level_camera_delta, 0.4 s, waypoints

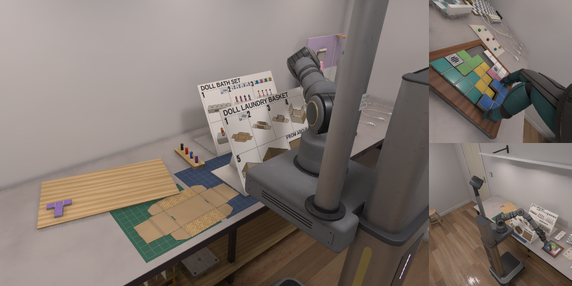R 551 600 1260, 2 100 0, 80 -2 61, 66, tips 13 2 105, 18 80 106, 3 81 105. Base. Camera 636, 1 46 89, 100 -1 0

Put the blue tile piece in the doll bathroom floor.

R501503499500500500485t500511501i500493501m500496500 B500500500
